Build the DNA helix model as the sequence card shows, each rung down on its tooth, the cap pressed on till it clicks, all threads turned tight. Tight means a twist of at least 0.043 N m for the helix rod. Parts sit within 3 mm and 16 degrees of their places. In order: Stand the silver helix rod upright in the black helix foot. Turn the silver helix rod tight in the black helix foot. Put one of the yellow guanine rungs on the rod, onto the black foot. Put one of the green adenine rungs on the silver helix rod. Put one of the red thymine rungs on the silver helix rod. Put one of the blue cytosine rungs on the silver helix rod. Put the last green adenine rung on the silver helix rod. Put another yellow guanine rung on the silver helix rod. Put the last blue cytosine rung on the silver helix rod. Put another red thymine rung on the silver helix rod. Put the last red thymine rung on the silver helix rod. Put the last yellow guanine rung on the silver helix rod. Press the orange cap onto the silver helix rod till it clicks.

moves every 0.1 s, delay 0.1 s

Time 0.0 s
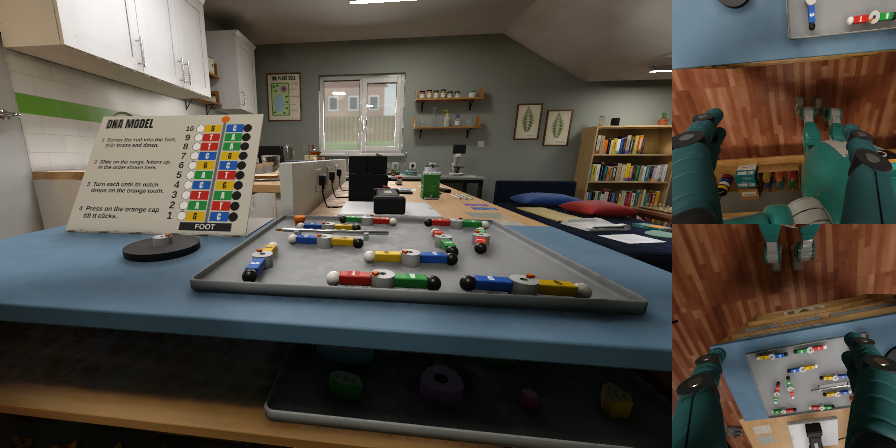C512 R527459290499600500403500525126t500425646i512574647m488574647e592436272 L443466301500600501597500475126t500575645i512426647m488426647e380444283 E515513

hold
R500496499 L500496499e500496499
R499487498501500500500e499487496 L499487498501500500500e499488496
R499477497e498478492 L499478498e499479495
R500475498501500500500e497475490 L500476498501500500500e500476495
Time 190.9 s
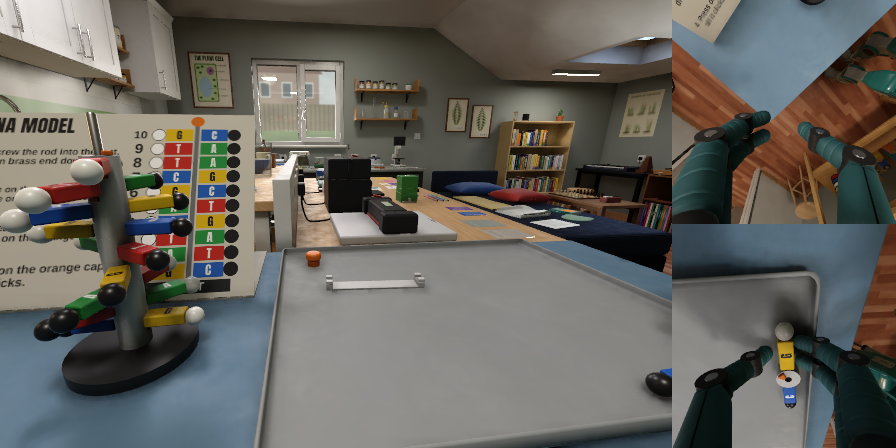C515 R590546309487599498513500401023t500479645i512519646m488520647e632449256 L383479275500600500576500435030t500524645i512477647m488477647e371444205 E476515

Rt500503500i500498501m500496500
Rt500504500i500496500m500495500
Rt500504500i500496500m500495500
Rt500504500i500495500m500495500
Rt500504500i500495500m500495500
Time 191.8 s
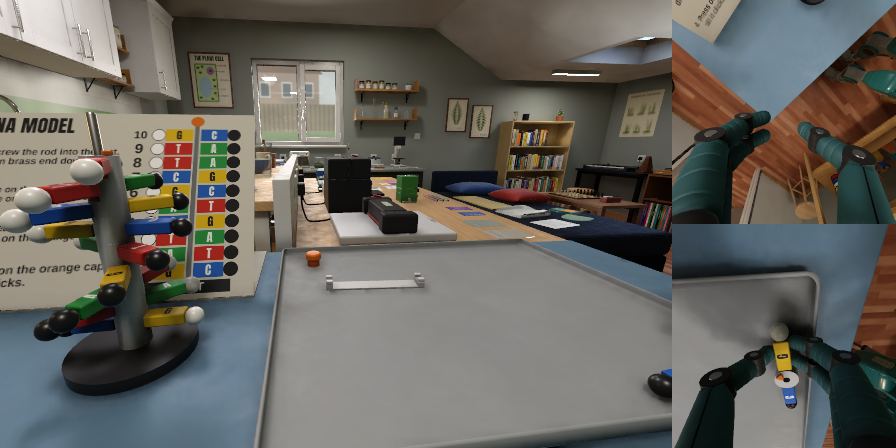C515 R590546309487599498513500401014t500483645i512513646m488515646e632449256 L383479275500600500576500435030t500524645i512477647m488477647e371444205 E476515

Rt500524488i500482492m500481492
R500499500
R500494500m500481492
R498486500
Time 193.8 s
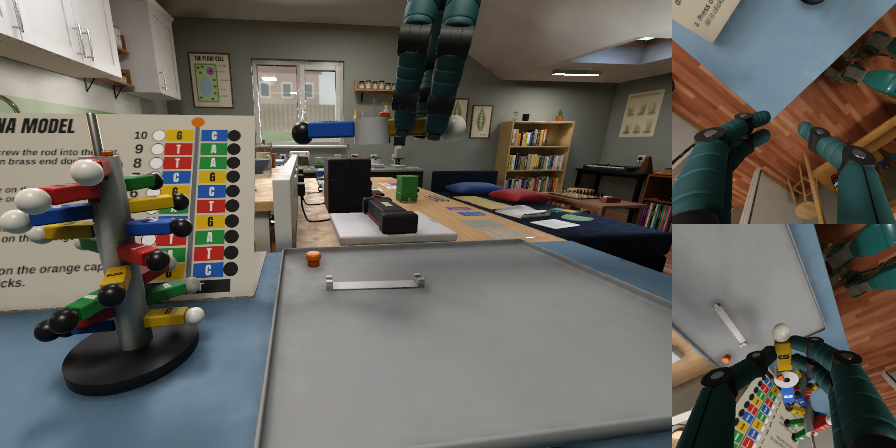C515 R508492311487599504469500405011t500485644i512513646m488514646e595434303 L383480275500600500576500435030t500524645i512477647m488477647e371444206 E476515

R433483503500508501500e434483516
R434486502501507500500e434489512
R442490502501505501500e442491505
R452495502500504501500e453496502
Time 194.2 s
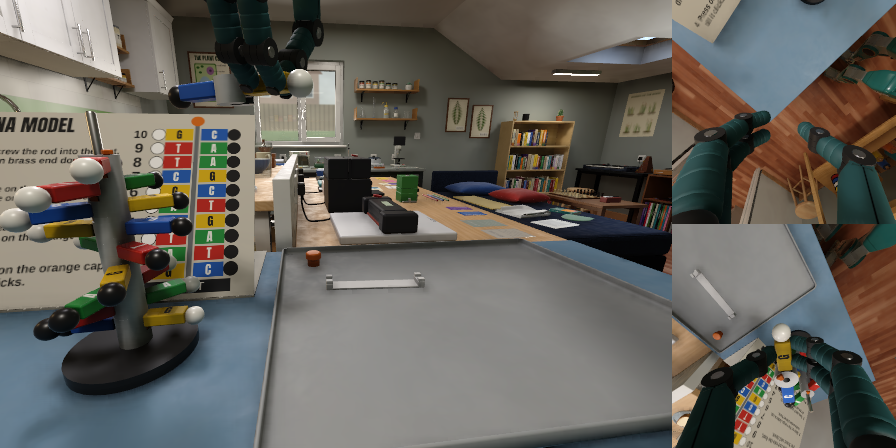C515 R480485311488599506459500409011t500485644i512513646m488514646e566427311 L383479275500600500576500435030t500524645i512477647m488477647e371444206 E476515

R467499502
R480501501
R491501501
hold
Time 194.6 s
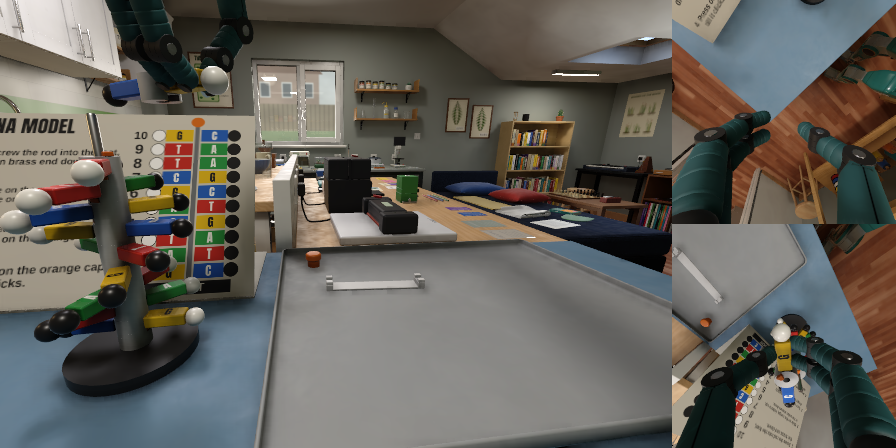C515 R467485312488599505456500410011t500485644i512513646m488514646e550427311 L383480275500600500576500435030t500524645i512477647m488477647e371444205 E476515

R500500500
hold
R499500500
R493500501
R486500502500501501500
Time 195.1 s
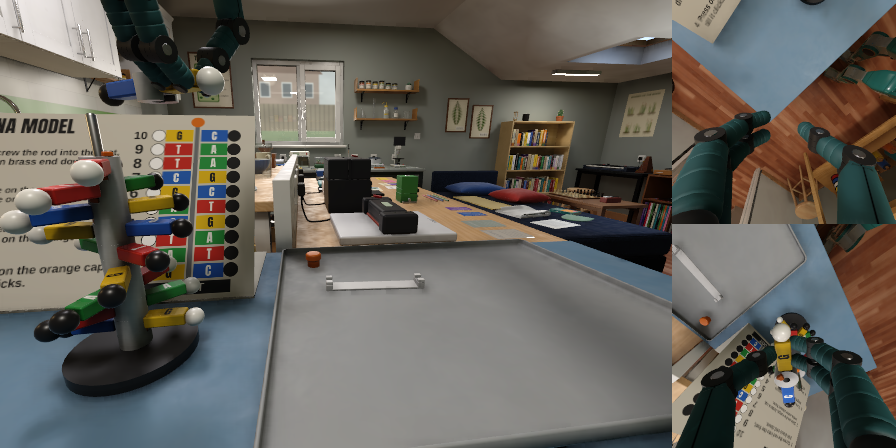C515 R466485312487599506456500410011t500485644i512513646m488514646e549427311 L383480275500600500576500435030t500524645i512477647m488477647e371444205 E476515

R479500502499502501500
R474500503499502501500
R474500503
R477500502500501501500
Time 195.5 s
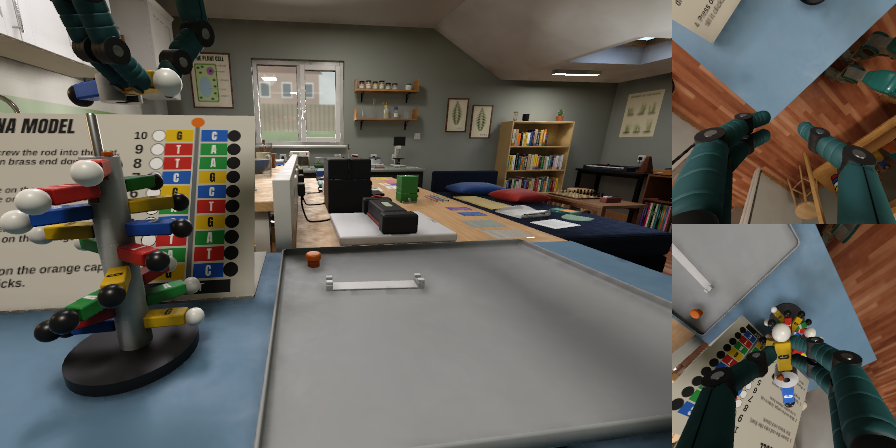C515 R457485313486599505454498411011t500485644i512513646m488514646e542428311 L383480275500600500576500435030t500524645i512477647m488477647e371444205 E476515

R484500501
R490501501500501501500
R495503501
R499506501
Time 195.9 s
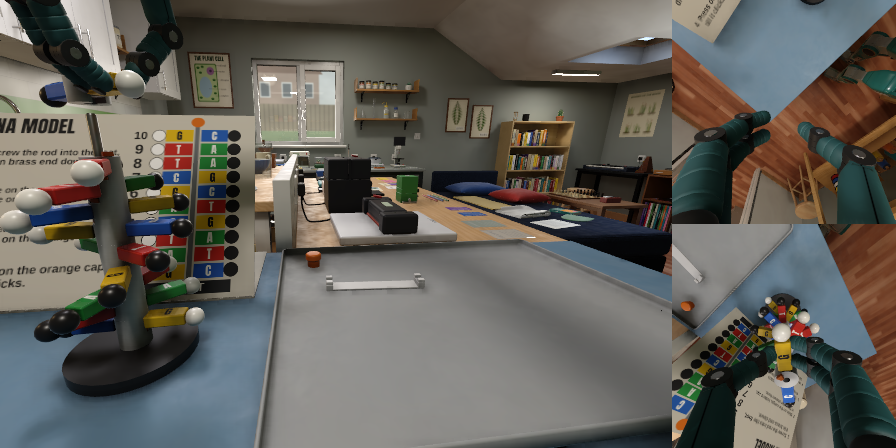C515 R450485313486599505453497412011t500485644i512513646m488514646e535429310 L383480275500600500576500435030t500524645i512477647m488477647e371444205 E476515

R500509500
R500511500
R500508500
hold
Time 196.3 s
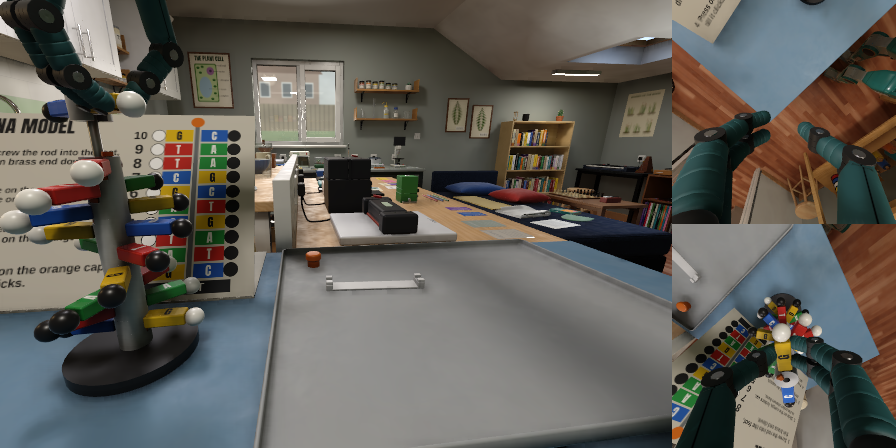C515 R450489313485599505453497412011t500485644i512513646m488514646e534431310 L383480275500600500576500435030t500524645i512477647m488477647e371444205 E476515

hold
hold
R500503500
R500506500
R500511500
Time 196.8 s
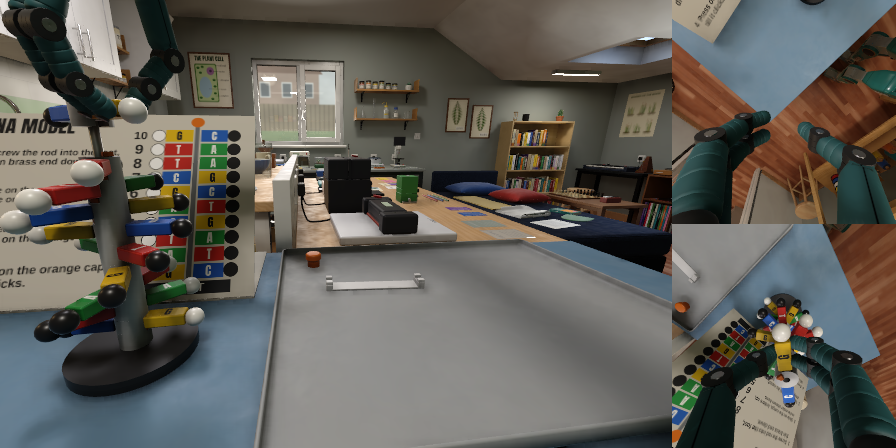C515 R450490314485599505453497412011t500485644i512513646m488514646e534431311 L383480275500600500576500435030t500524645i512477647m488477647e371444205 E476515

R500514500
R500513500
R500509500
hold
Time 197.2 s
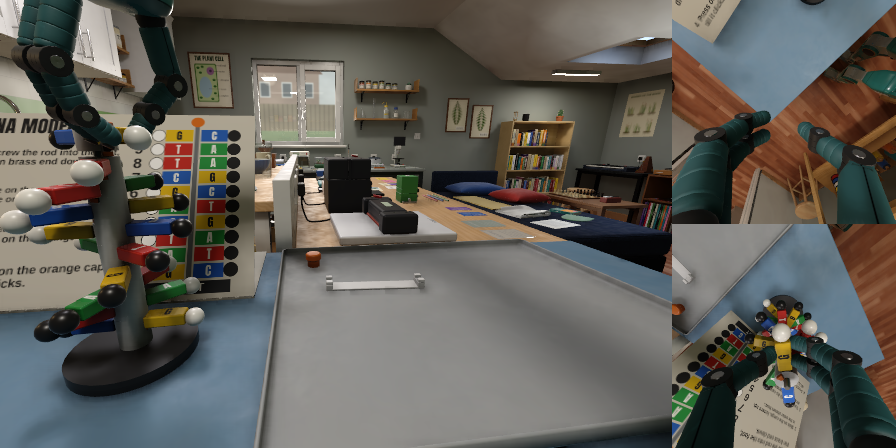C515 R450495313485599505453497412011t500485644i512513646m488514646e534433312 L383480275500600500576500435030t500524645i512477647m488477647e371444205 E476515

hold
hold
R500499500t500512495i500491496m500490496
Rt500501500i500499500m500499500
R500498500t500499500i500501500m500501500
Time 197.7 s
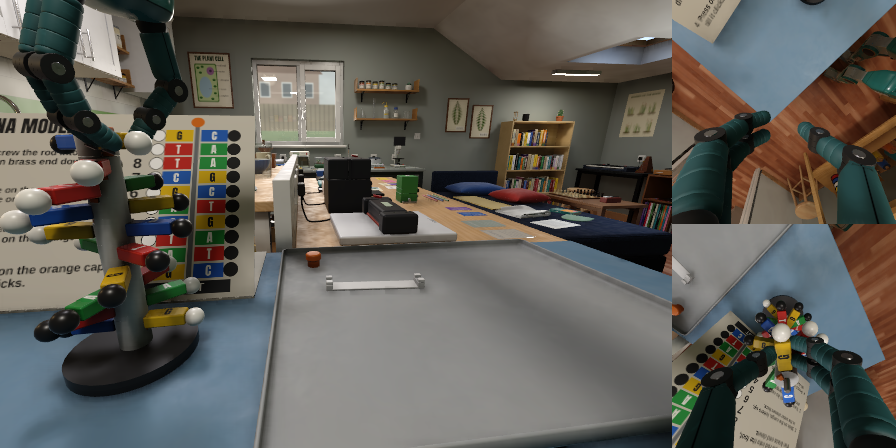C515 R450496313485599505453497412012t500485645i512513646m488514646e534434312 L383480275500600500576500435030t500524645i512477647m488477647e371444205 E476515

R500498500t500497500i500502500m500503500
R500498500t500497500i500504500m500504500
R501498499t500492500i500510500m500509500
R505497497t500488500i500513500m500512500
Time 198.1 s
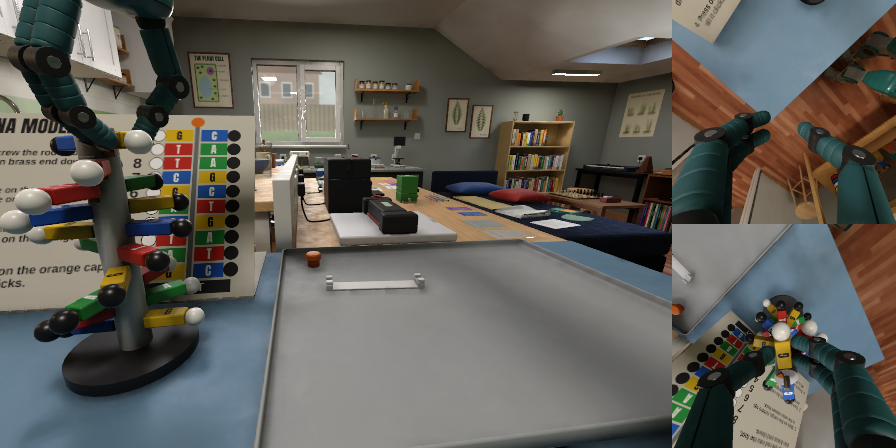C515 R450495313485599505453497412019t500481645i512516646m488518647e534434312 L383480275500600500576500435030t500524645i512477647m488477647e371444205 E476515

R511494494t500490500i500511500
R522490489499500500500
R534486484499501500500
R546485481499503500500
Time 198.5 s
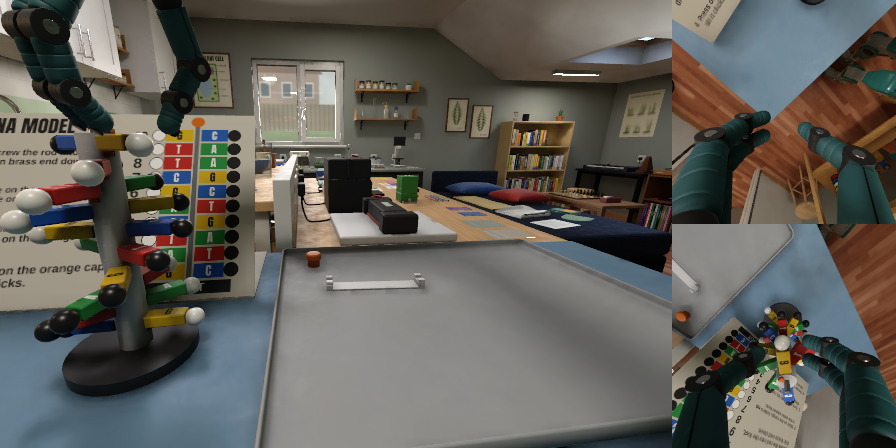C515 R457492310485599504453497412041t500470645i512528646m488528647e539431312 L383480275500600500576500435030t500524645i512477647m488477647e371444205 E476515

R554490481500505499500
R551511493499510498500
R542531510498515497500
R528540530498520497500
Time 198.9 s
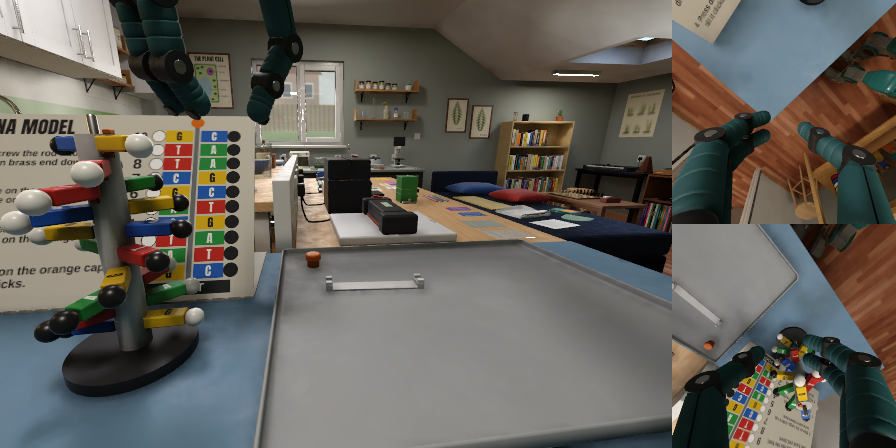C515 R479492306487599506443497418041t500470645i512529646m488529647e559428312 L383480275500600500576500435030t500524645i512477647m488477647e371444205 E476515

R516539545498522497500
R508534555498523497500e497517508
R505528560498524497500e489516508
R503522563498524497500e483516508
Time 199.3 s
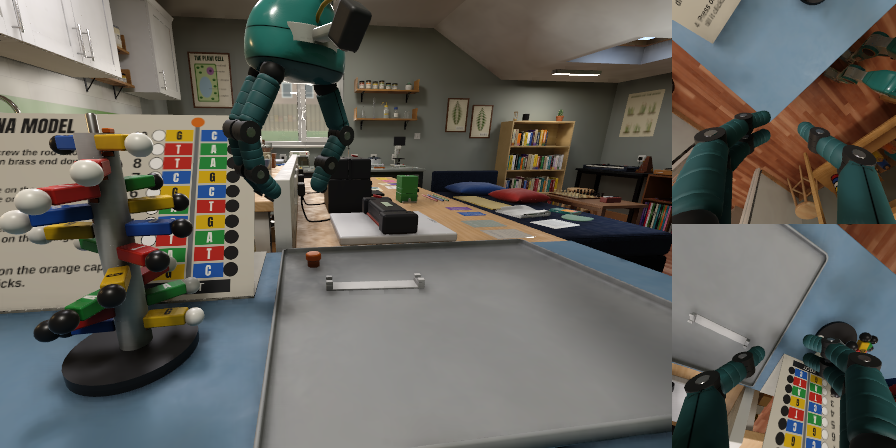C515 R485508325493600506419497441041t500470645i512529646m488529647e564436315 L383480275500600500576500435030t500524645i512477647m488477647e371444205 E476515

R501520564498523497500
R499519564498522498500
R499521561498522499500
R500522554499519499500
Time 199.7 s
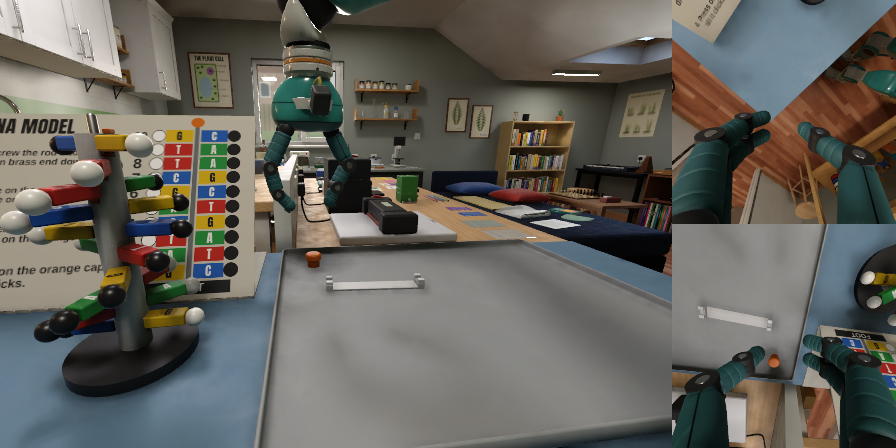C515 R485517353498600502404499472041t500470645i512529646m488529647e555444318 L383480275500600500576500435030t500524645i512477647m488477647e371444205 E476515

R500523546499516499500
R499526539499514499500
R498531531499511500500
R498531522500508500500
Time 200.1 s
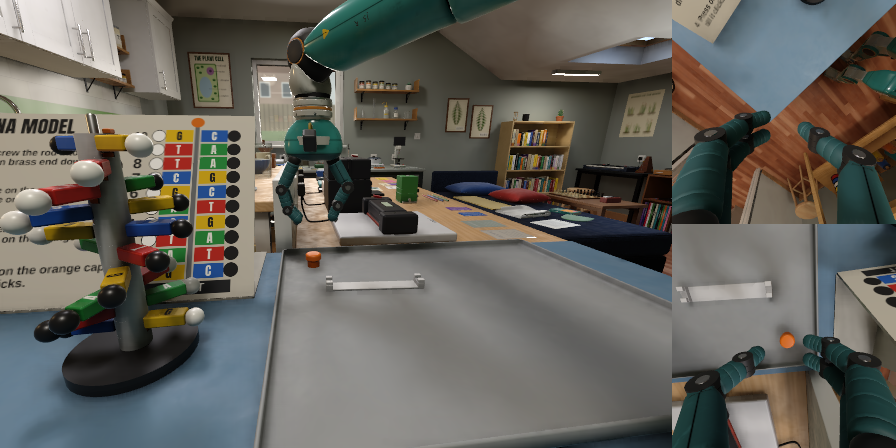C515 R485528372500600499400500495041t500470645i512529646m488529647e540457320 L383480275500600500576500435030t500524645i512477647m488477647e371444205 E476515

R499525512
R498515504501501500500
R499506501
hold
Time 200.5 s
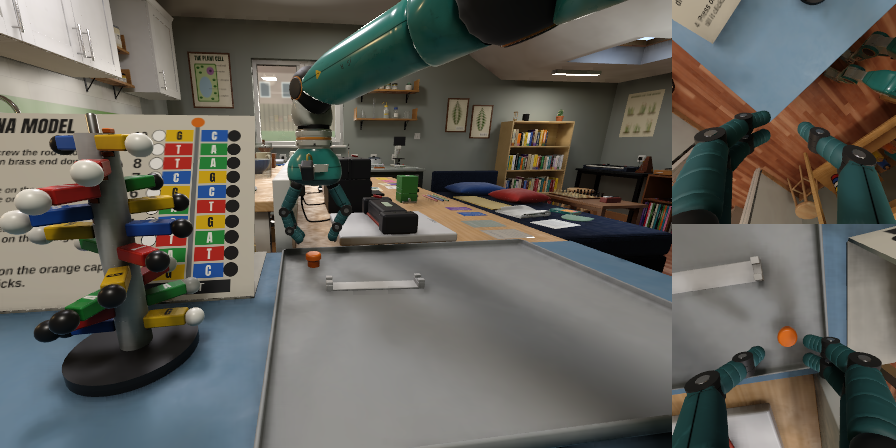C515 R485537376500600499400500501041t500470645i512529646m488529647e531467318 L383480275500600500576500435030t500524645i512477647m488477647e371444205 E476515

hold
R499504499t500501500i500499500m500499500
R498508498t500502500i500498500m500498500
R498515497501500499500t500501500i500499500m500499500
R498518497t500503500i500498500m500497500
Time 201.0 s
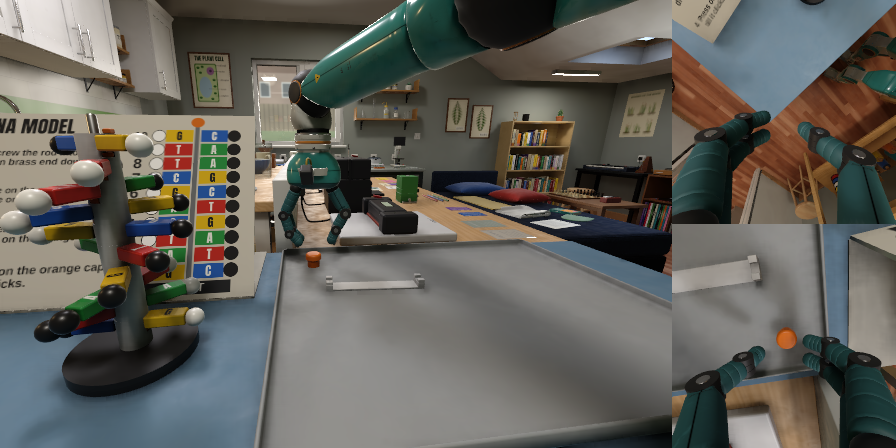C515 R484539376500600499400500501040t500471645i512528646m488528647e531468318 L383480275500600500576500435030t500524645i512477647m488477647e371444205 E476515

R499516498t500500501i500500501m500499500
R500511500i500500501m500501500
Rt500499500i500501500m500501500
R500502500
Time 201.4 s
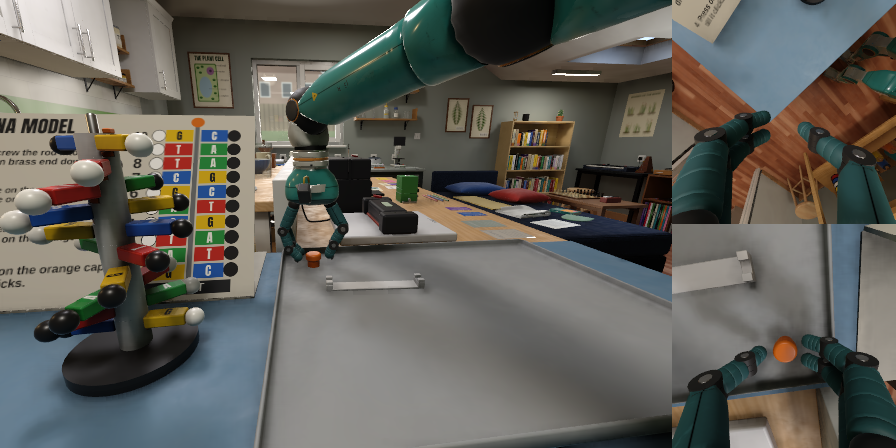C515 R484545375501600500400501501038t500472646i512527647m488527647e530471318 L383480275500600500576500435030t500524645i512477647m488477647e371444205 E476515

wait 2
Rt500504500i500496500m500496500
Rt500505500i500495500m500495500
Ri500495500m500495500
Rt500505500i500495500m500495500
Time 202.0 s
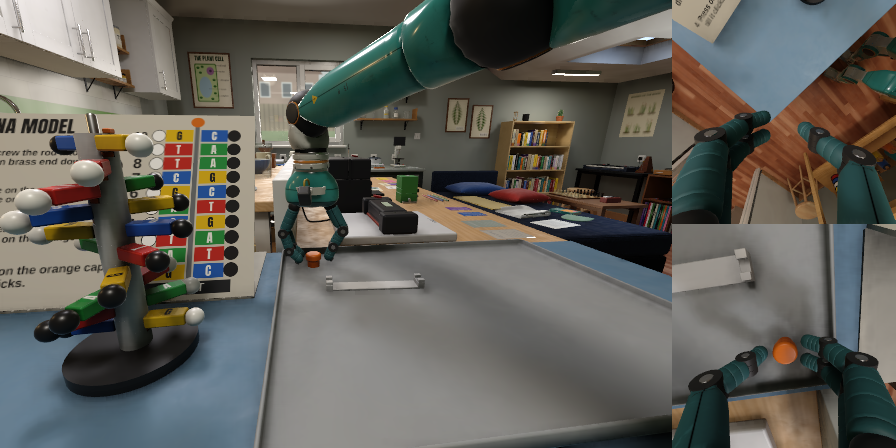C515 R484546375501600500400501501034t500474645i512525647m488525647e530471318 L383480275500600500576500435030t500524645i512477647m488477647e371444205 E476515

Rt500505500i500495500m500495500
Rt500505500i500495500m500495500
Rt500505500i500495500m500495500
Rt500505500i500495500m500495500
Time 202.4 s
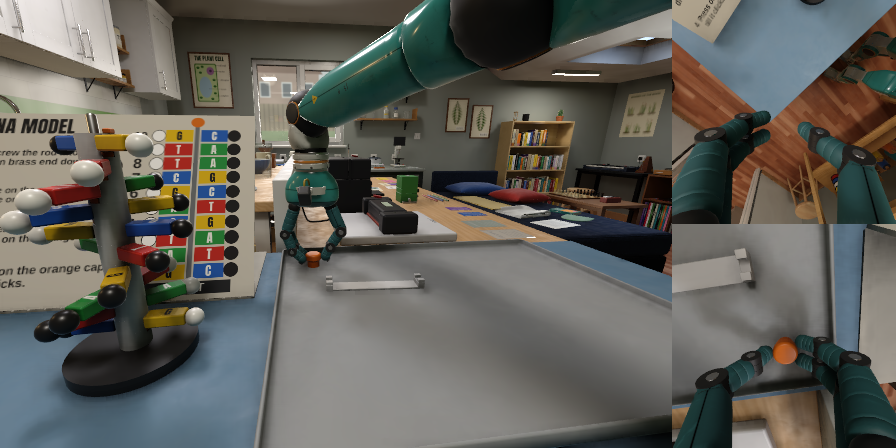C515 R484546375501600500400501501022t500480645i512520647m488519647e530471318 L383480275500600500576500435030t500524645i512477647m488477647e371444205 E476515

R500499500t500501500i500499500m500499500
R500494500t500510496i500493497m500492497
R500486499t500519491i500486494m500485494
R500472497t500525487i500481491m500480491
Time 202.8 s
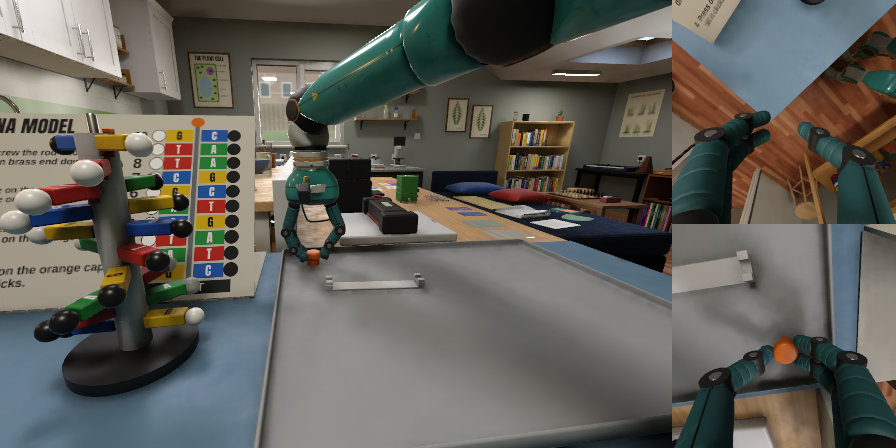C515 R484544375501600500400501501019t500482645i512517647m488517647e531471318 L383480275500600500576500435030t500524645i512477647m488477647e371444205 E476515

R500460494i500482492
R500449486i500481493m500480492
R500444477t500523489
R500444467
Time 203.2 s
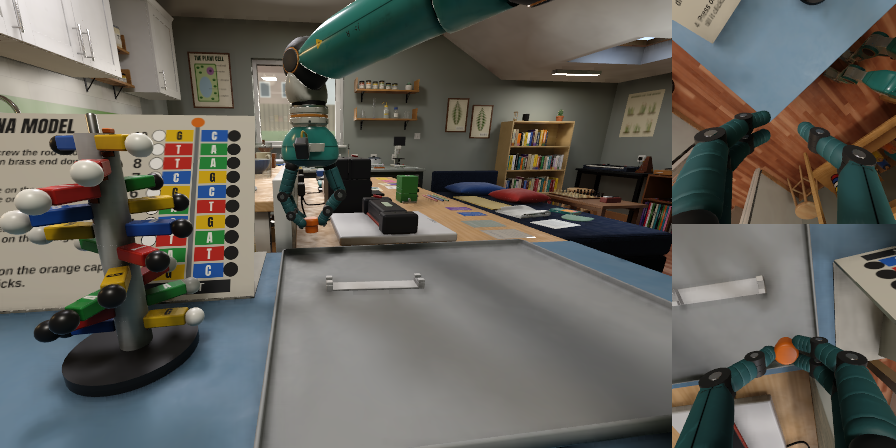C515 R484525371501600501400501501016t500483644i512517646m488517646e537459319 L383480275500600500576500435030t500524645i512477647m488477647e371444205 E476515

R500450458499500501500
R499458450e528462492
R499465444
R499473439
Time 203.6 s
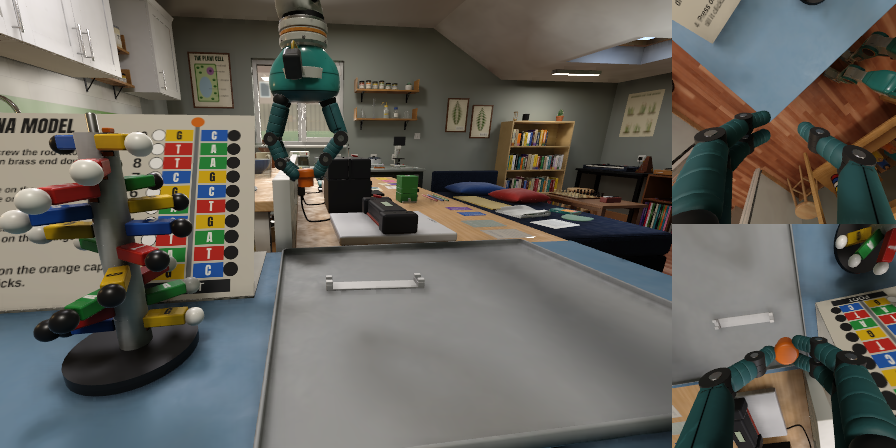C515 R484505352500600501400500501016t500483644i512517646m488517646e550441317 L383480275500600500576500435030t500524645i512477647m488477647e371444205 E476515

R499477438
R498483444e507464482 Le499500500
R497486451e496448470
R497485453e490442461 Le500498499
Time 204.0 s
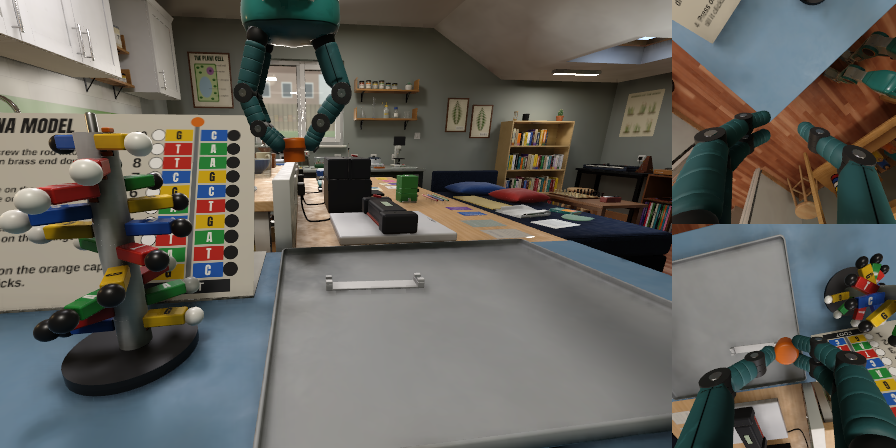C515 R484496327500600501400500501016t500483644i512517646m488517646e557428312 L383479275500600500576500435030t500524645i512477647m488477647e371444205 E476515

R496480449498500500500e488445455
R492469451499500501500e488450453
R486462475e487471469
R477459504e482491488
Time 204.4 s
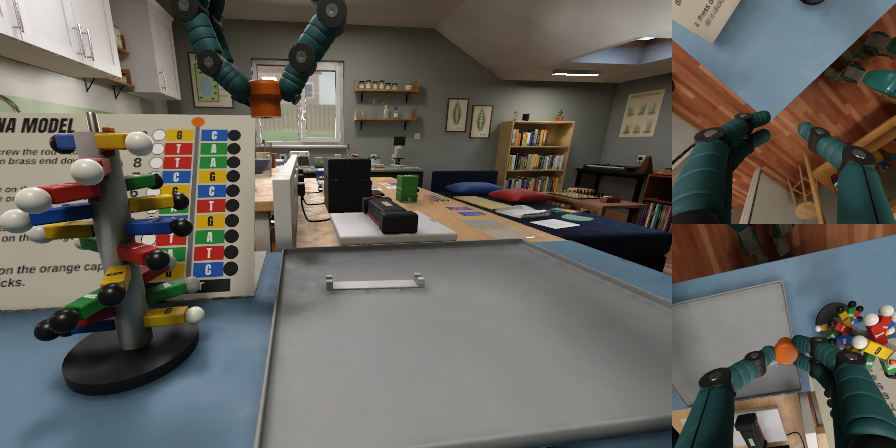C515 R482485307500600501400500501016t500483644i512517646m488517646e552404293 L383479275500600500576500435030t500524645i512477647m488477647e371443205 E476515

R465470528
R455484538
R446501535
R444512525
